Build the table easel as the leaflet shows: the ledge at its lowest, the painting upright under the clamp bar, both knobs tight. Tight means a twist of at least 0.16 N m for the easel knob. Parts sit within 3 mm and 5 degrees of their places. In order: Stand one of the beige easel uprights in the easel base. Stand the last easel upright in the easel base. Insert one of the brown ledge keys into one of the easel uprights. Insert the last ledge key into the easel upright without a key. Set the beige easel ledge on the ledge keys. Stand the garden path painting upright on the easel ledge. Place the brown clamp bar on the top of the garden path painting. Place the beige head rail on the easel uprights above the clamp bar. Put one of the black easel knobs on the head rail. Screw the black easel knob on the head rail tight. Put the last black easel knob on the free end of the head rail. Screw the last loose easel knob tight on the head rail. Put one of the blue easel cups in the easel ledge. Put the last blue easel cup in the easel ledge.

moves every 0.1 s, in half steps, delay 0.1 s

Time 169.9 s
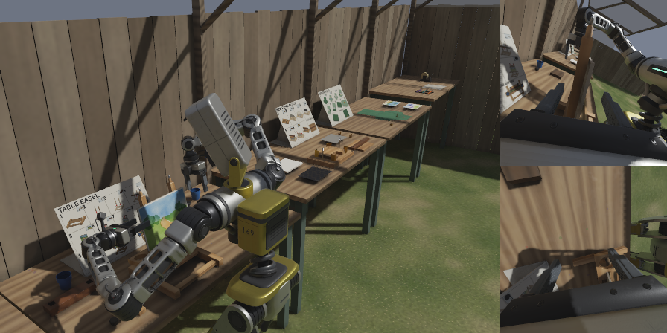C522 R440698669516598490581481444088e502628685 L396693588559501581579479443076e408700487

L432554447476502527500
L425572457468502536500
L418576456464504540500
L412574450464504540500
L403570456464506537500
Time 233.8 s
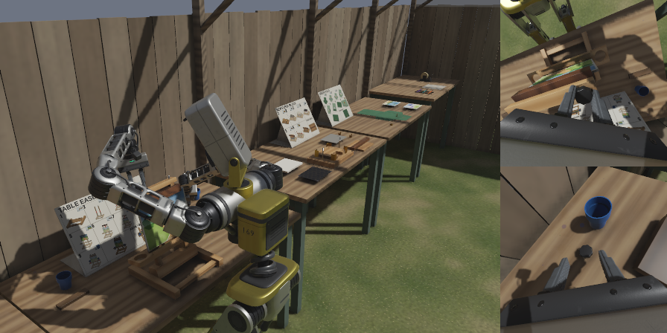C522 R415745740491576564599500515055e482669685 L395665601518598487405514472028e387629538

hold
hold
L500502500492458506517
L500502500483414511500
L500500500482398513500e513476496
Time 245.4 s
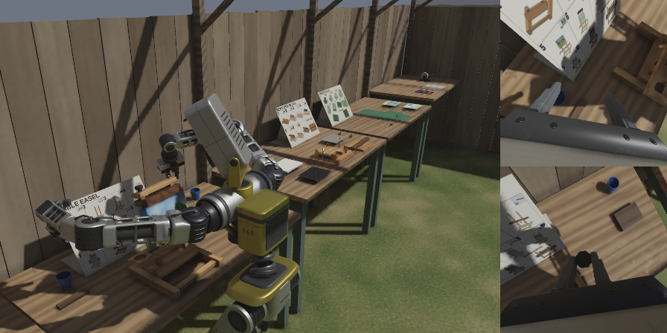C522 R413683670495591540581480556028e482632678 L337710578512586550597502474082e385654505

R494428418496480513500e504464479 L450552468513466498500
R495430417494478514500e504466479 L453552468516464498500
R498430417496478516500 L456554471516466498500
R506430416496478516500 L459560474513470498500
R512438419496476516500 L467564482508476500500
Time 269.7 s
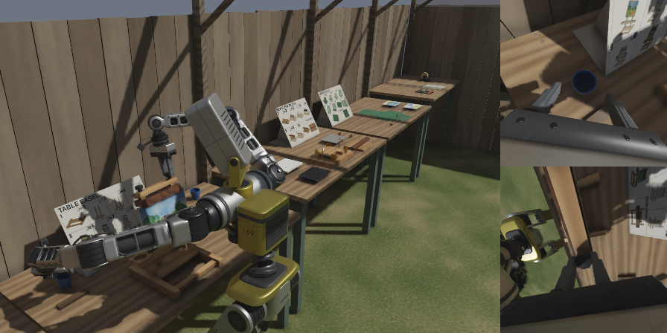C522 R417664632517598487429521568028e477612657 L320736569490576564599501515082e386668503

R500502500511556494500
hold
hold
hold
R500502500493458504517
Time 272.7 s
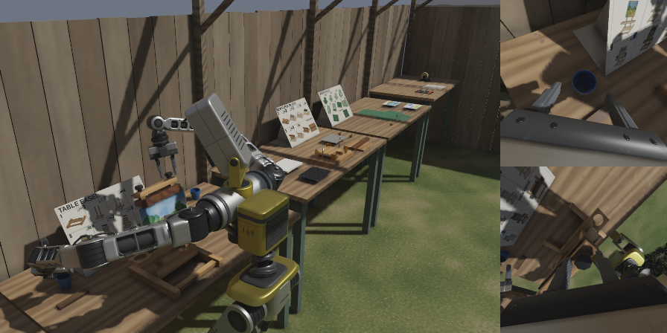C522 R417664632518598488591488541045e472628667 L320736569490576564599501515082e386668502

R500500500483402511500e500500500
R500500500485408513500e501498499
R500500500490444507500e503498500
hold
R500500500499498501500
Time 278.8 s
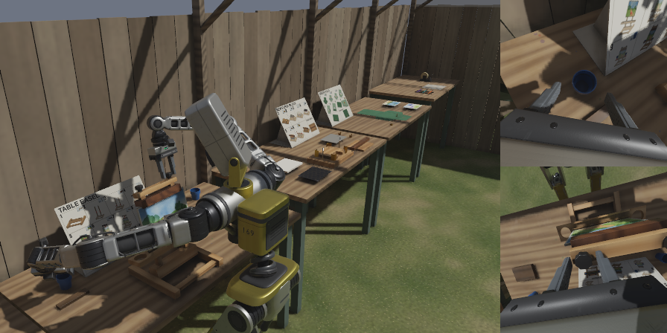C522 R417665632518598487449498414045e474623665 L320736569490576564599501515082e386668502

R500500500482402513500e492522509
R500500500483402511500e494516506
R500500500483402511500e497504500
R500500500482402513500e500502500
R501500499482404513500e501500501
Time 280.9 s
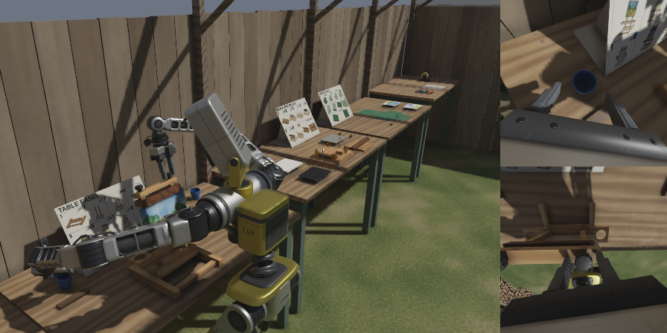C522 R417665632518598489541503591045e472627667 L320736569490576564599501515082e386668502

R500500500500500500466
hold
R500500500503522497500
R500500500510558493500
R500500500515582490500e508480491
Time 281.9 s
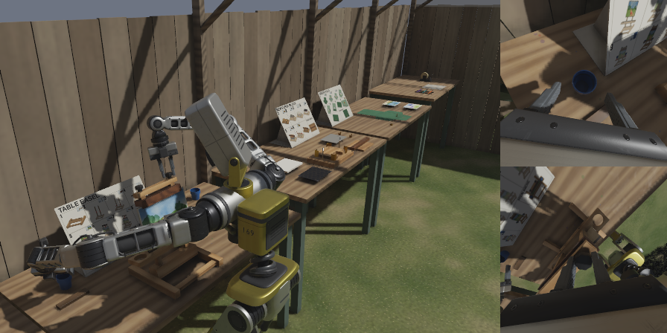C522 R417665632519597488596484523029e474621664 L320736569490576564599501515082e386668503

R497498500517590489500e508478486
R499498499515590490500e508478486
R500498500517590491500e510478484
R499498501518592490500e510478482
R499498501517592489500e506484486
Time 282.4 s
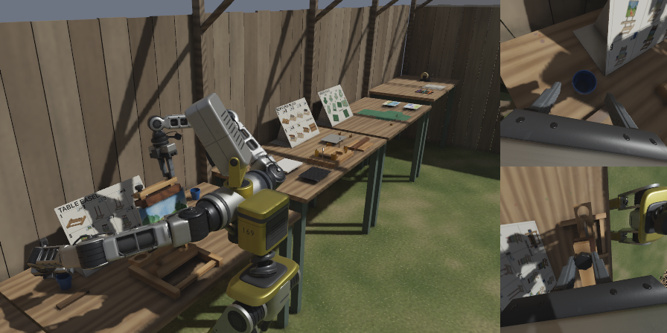C522 R417665632519597487576477440029e476616660 L320736569490576564599501515082e386668502

R500498500518590490500e504490493
R500498500517578491500e501496499
R499498501511556494500e500504503
R499498501507540496500
R499498501507536496500
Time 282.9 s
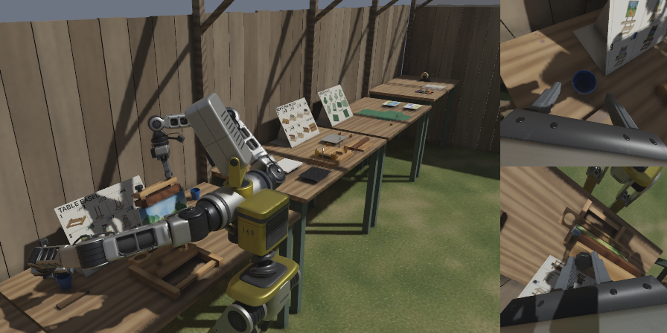C522 R417665632519597487511484402029e477614659 L320736569490576564599501515082e386668502

R500498500507536496500
R500498500507536496500e500502503
R500498500507536496500e499502504
R499498501507536496500
R500498500507536496500
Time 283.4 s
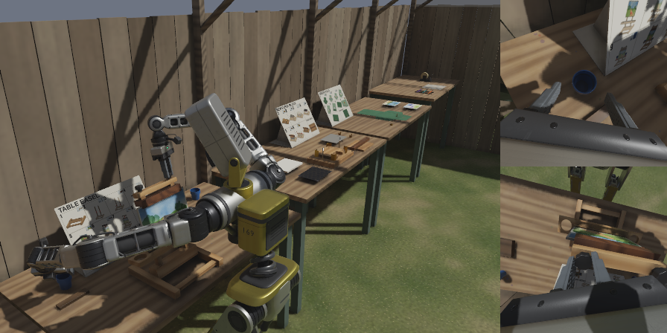C522 R417665632518597486476491403029e477614659 L320736569490576564599501515082e386668502

R500498500507536496500e500502503
R500498500507536496500e500502503
R499498501507536496500
R500498500507536496500
R500498500507538496500e500504503
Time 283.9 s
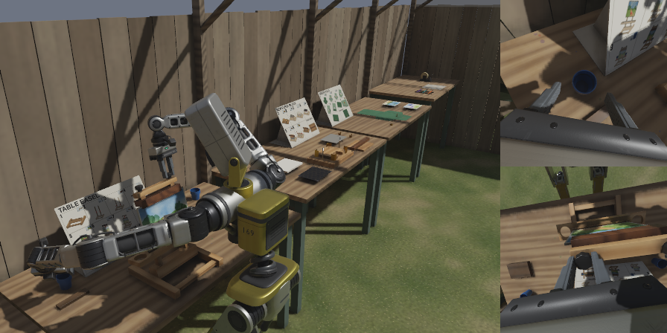C522 R417665632518597486444499417029e477613658 L320736569490576564599501515082e386668502

R500498500508538494500e499504504
R500498503507536496500e501496496
R500498500507530496500e503494494
R500500500500496500500e499502501
Re500502503
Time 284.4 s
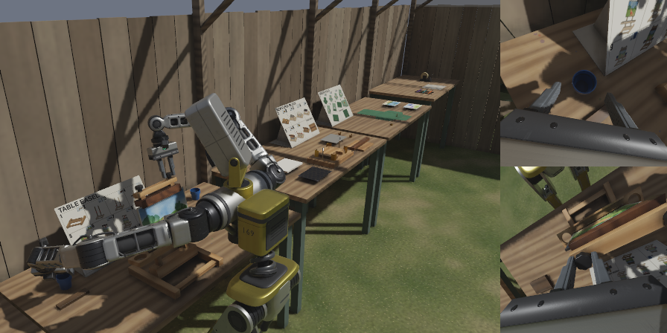C522 R417665632518597486420506440029e477613658 L320736569490576564599501515082e386668502

R500500500
hold
hold
R500500500500498500516
hold
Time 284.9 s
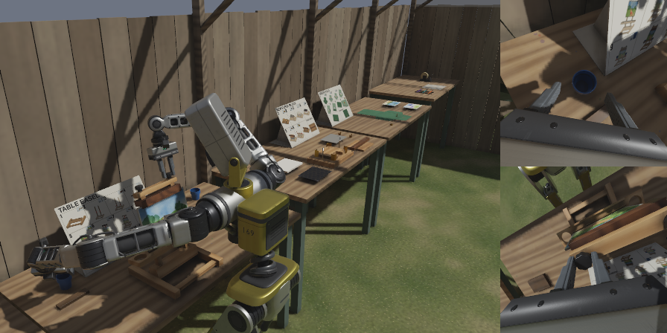C522 R417665632518597486424505435034e477613658 L320736569490576564599501515082e386668503

hold
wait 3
L499504504
L497510509
L497520517
L497526523
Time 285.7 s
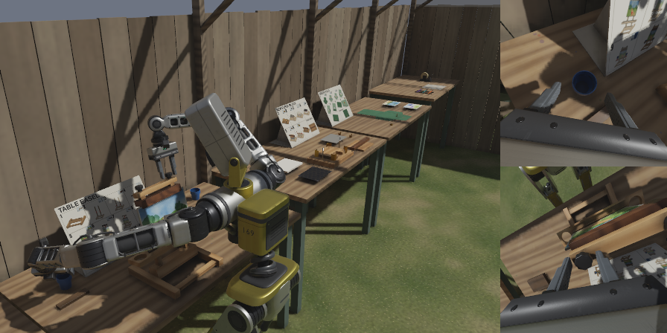C522 R417665632518597487424505435045e477613658 L320737570490576564599501515082e385669504

L497530525
L495530523
L497524517
L500514511
hold
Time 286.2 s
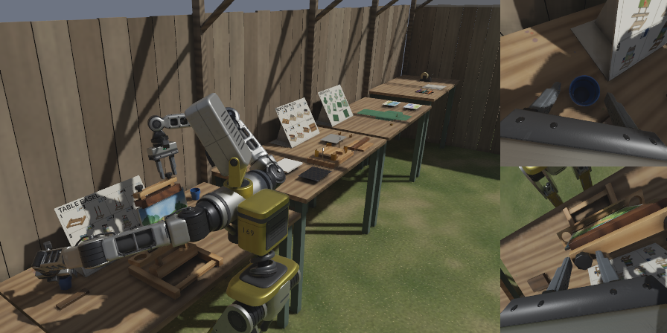C522 R417665632518597487424505435045e477613658 L319745576490576564599500515082e383673510

hold
L500500500
hold
L500500500500500500460
L500500500500500500460
L500500500500500500460
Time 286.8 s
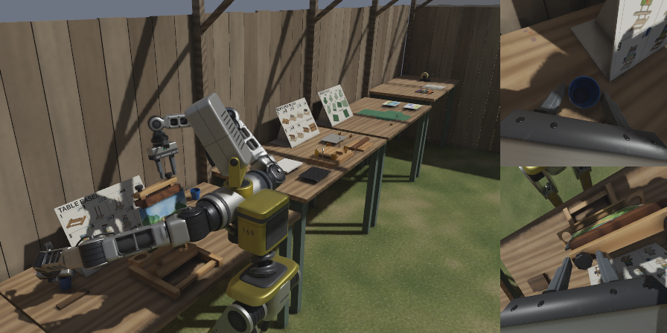C522 R417665632518597487424505435045e477613658 L319746577490576564599501515055e383674511

L500500500500500500490
L500500500500500500490
L500500500500500500490
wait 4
R496484501500500500537 L500490500
R492472511499498501500 L504474501501502499500
R489478545499488507500 L524450501501510499500
R490496585500478511500 L548434502501520496500
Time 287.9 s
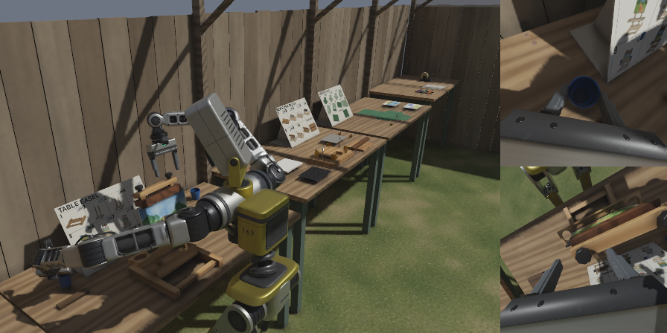C522 R416661634517598486426504433082e476613658 L320742577491576564599500514055e383672510

R497520606502472513500e524518546 L578430501501528493500
R505542609503468514500e534520553 L599434499501536490500
R508556609507470515500e537526556 L606436500503540489500
R507564610507474515500e537532553 L609436506501540487500
R507564610510482515500e539530549 L609432509501538484500
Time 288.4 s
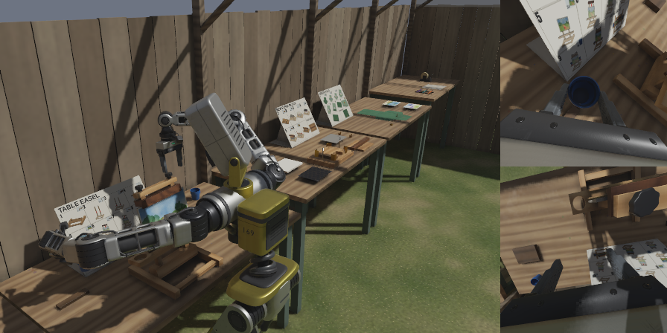C522 R416670664506600493446497416082e483619670 L344723577516575564598493483055e388663497

R510562610514492517500e543528545 L609426509503538483500
R510560610516502518500e541528541 L606426509501536484500
R507558613517512520500e539528535 L603428509498534484500
R504556616519520521500e537534534 L602432505496530490500
R503552617519526521500e534544534 L600440498493526496500
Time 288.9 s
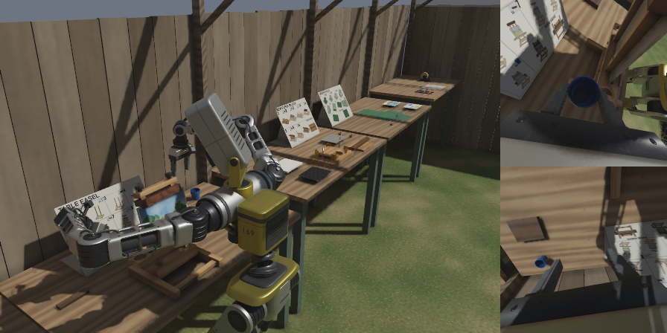C522 R418688695490599507447500415082e494628682 L374703580546571554586481453055e391659492

R498550619519526524500e527544529 L586450492493520499500
R494554617517524525500 L569462489493514501500
R494556615516522527500e519552524 L545476494496508501500
R498556613517520525500 L523488497499504501500
R508556612517518522500 L508494500
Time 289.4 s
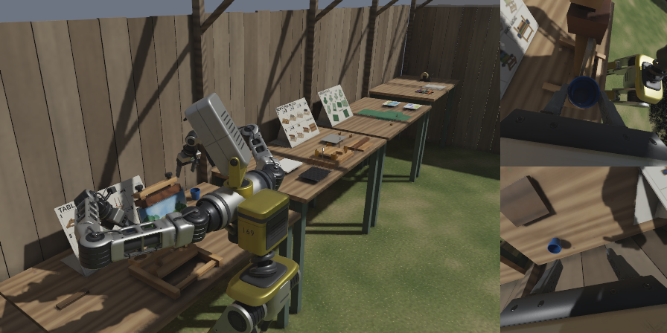C522 R418703727472592526429498429082e501641690 L392693578551574543579479442055e394656488

R515558610517514520500
R524560607519514515500
R528560597519512513500
R522544569514508508500
R516524541507504504500e493516501
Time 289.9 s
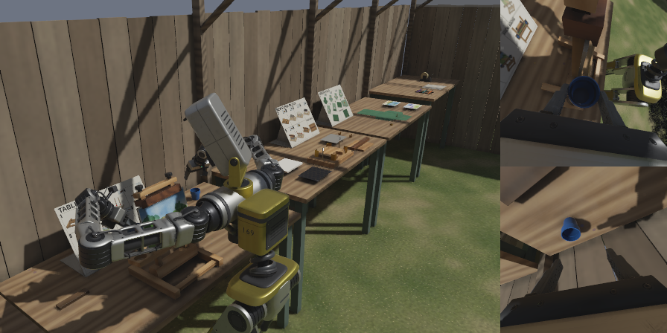C522 R424720756464582545422499438082e503654694 L393692578551574543579479442055e394656488

R506508517503502503500
R500500506
hold
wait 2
R499500499
R499504499 L500506500
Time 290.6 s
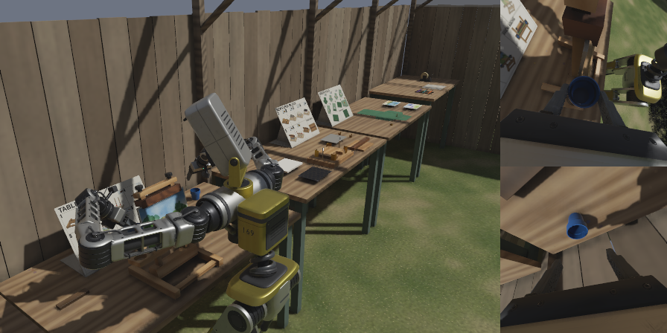C522 R425721759463580547421499439082e502657694 L393692578551574543579479442055e394656488

R500518500e500518500 L500518500e500514500
R500534500e500534500 L500534500e500530500
R500546500e499542499 L500544500e500540500
R500548500e497546500 L500548500e500542500
R500546500e500546500 L500546500e500544500
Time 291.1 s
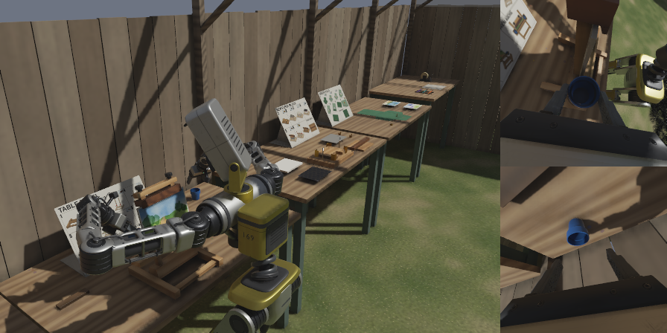C522 R425728759463580547421499439082e502663694 L393700578551574543579479442055e394662488

R501538501e500540500 L500536500e500544500
R500520500e503526500 L500520500e500532500
L500506500
hold
R500502500
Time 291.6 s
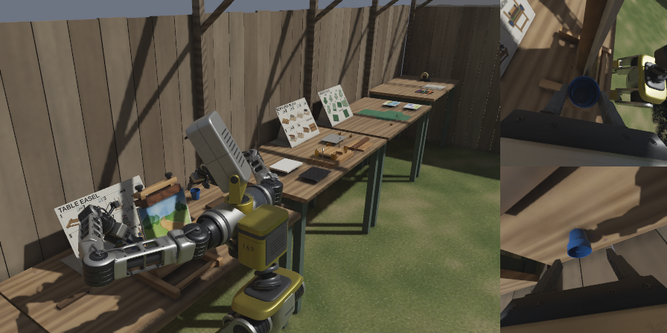C522 R425736759463580547421499439082e502672694 L393707578551574543579479442055e394671488

hold
hold
L501502499
L501506499501500501500
L501508499
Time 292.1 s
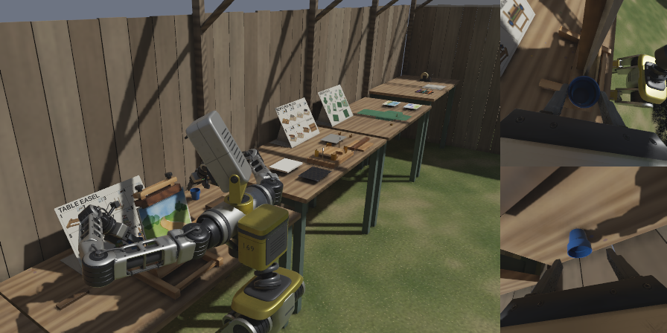C522 R425736759463580547421499439082e502672694 L393708578551574543579479442055e394671488

L504508499501500504500
L504508499
L501508499503500503500
L501510499
L503510500
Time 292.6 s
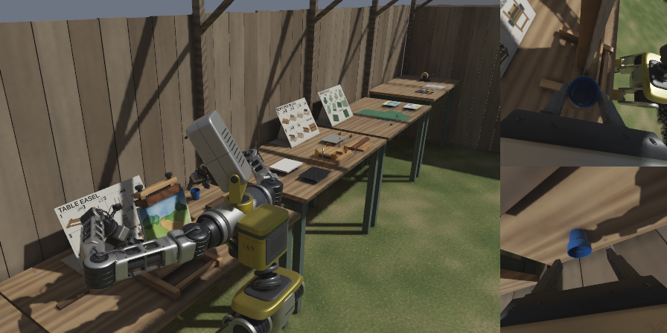C522 R425736759463580547421499439082e502672694 L394710577549575544579482442055e395672487

L503510500
L501510499
L500510500
L501510499
L501510499
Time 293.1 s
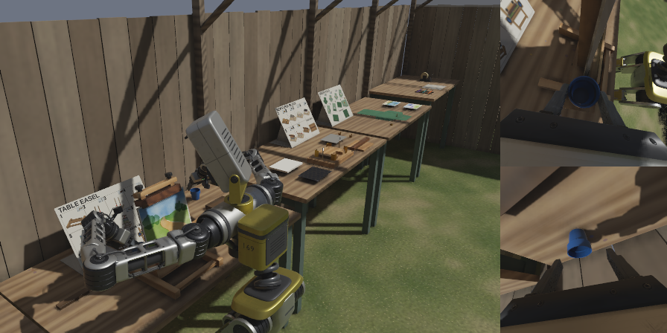C522 R425736759463580547421499439082e502672694 L394713577549575544579482441055e395673486

L501510499
L501510499
L501510499
L501512499
L501512499
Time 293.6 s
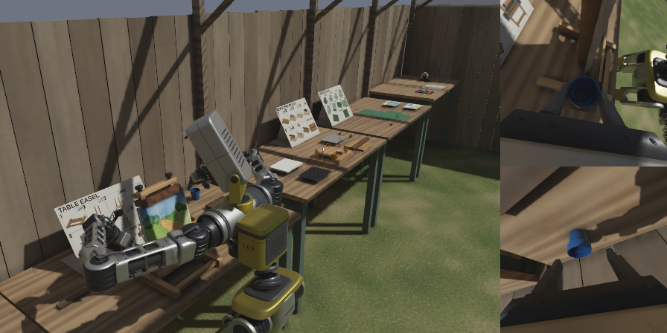C522 R425736759463580547421499439082e502672694 L395716577549575544579482442055e396673486

L501510499
L500510497
L501510499
L500510500
L500510500
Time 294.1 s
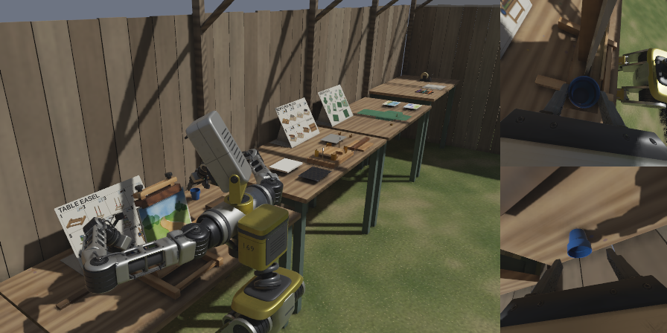C522 R425736759463580547421499439082e502672694 L395719576549575544579482441055e396674485

L501510501
L503508500
hold
hold
hold
L500502500500500500517
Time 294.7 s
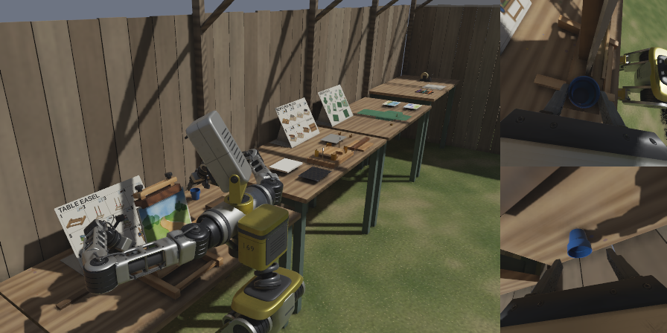C522 R425736759463580547421499439082e502672694 L395721576549575544579483441055e396674485

hold
hold
hold
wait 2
R501504504
R502510510
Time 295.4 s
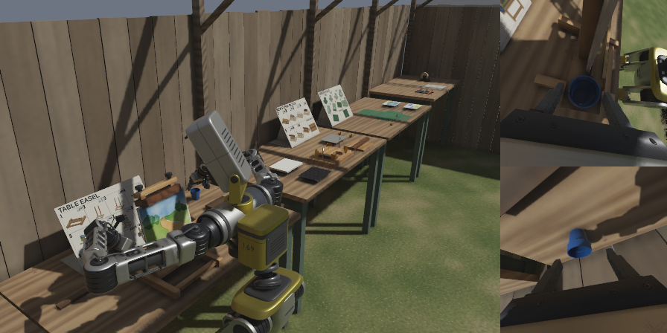C522 R425737759463580547421499439082e502672694 L395721576549575544579483441072e396674485

R499520516501502499500
R496528518
R493532521
R489532520501500501500
R490524516
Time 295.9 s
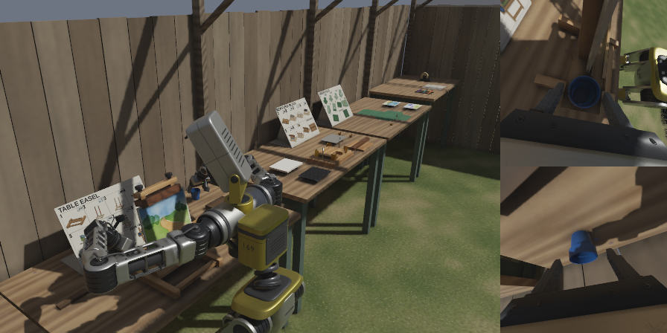C522 R424743764464580548420500440082e497678692 L395721576549575544579483441072e396674485

R494514509
R499506504
hold
hold
hold
R500500500500500500460
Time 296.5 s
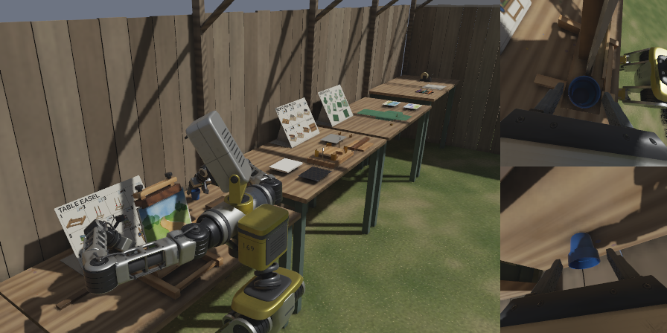C522 R423746766463580548420500440082e493682691 L395721576549575544579483441072e396674485

R500500500500500500460
R500500500500500500460
R500500500500500500490
R500500500500500500490
R500500500500500500490
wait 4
R497486500 L496488496
R497472497499500499500 L489476489
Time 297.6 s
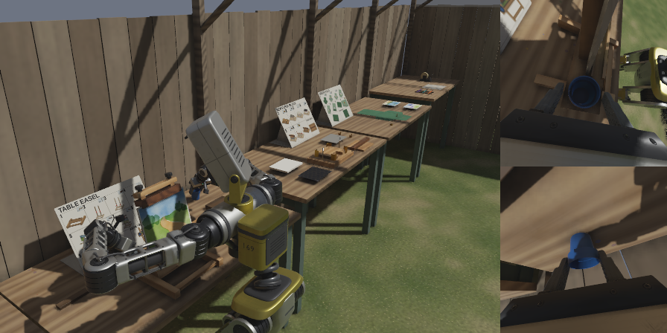C522 R423746766463580548420500440054e493682691 L395721576549575544579483441072e396674485

R503458483496492499500 L476460476
R505454463493482496500 L466446466
R509464439489474494500 L459436462
R511478421487468496500e562462514 L454434458
R510478412486466494500e558468509 L454430458
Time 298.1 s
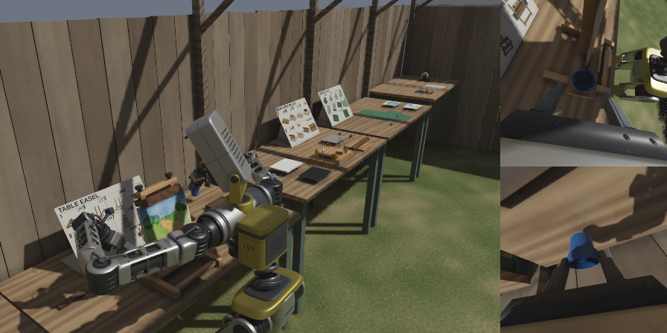C522 R424736758460583539428499431054e502674694 L388708569549575545579483442072e398673483

R510474407484464493500e554478505 L454432461
R512470402486464494500e552482504 L466450472
R517468399486464494500e551484502 L479468482
R520466397486464494500e545486500 L491484492
R520468397489462494500e538488498 L499496499
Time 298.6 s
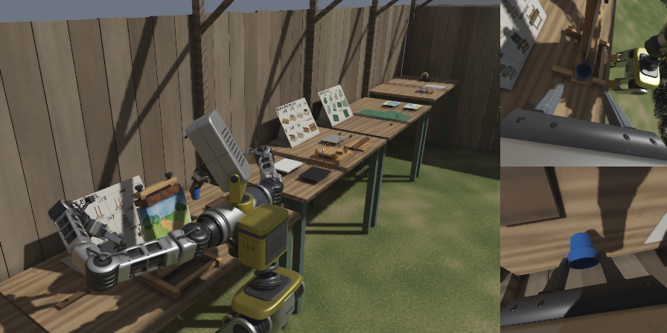C522 R427729732456588514454492411054e517667695 L377693560549575544579483441072e397670484

R517468394489462494500
R515464394489462497500
R513464392492462500500
R510464392492462503500
R507464392492462503500e511490497
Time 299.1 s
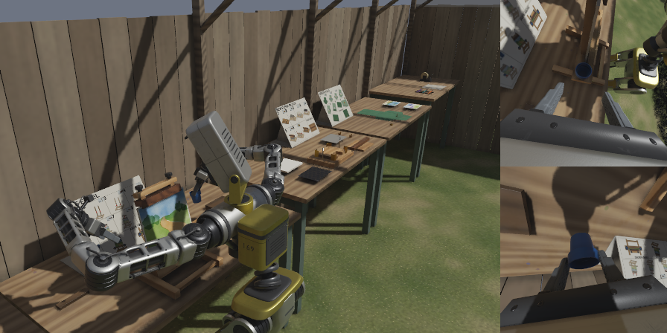C522 R432719703457590491488484402054e527665695 L377692560549575544579483441072e397671484

R503464394493462504500e503486497
R503466391494462506500
R505466390494462509500
R505466390494464509500
R505468390494464509500
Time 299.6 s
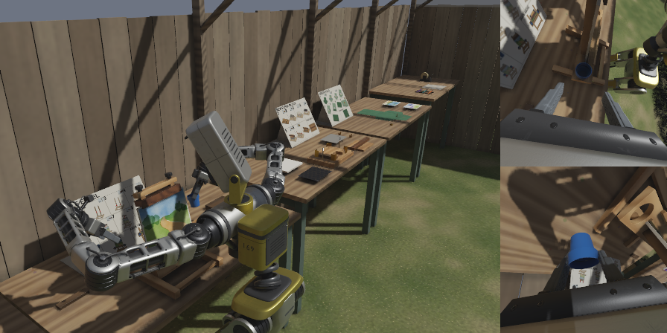C522 R433709673459587471524480405054e528663694 L377692560549575544579483441072e397671484

R507472392494464509500e484488499
R513478398494466509500e483486500 Le503494500
R519496418497472506500
R522514440497480503500
R515524467
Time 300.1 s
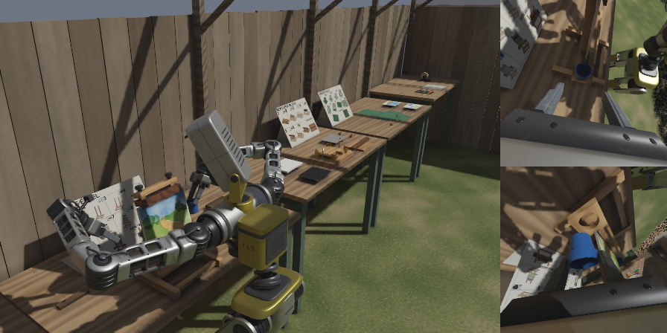C522 R437703645465583456554479418054e524660694 L377692560549575544579483441072e397670484

R507522490499498501500
R504514499
hold
hold
hold
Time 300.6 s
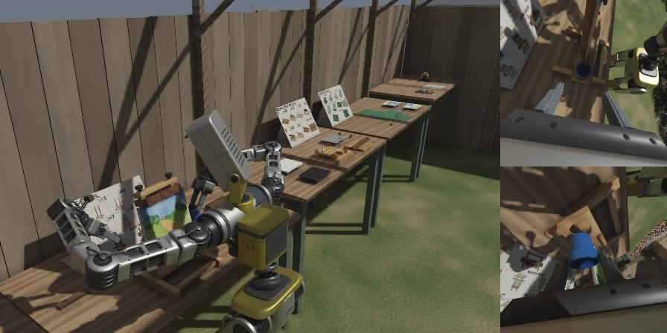C522 R439707641466582453557479421054e524662695 L377692560549575544579483441072e397670484

R500502500
R503504500501500501500
R507508499
R507508499500500503500
R506508500500500503500
R506508500500500503500
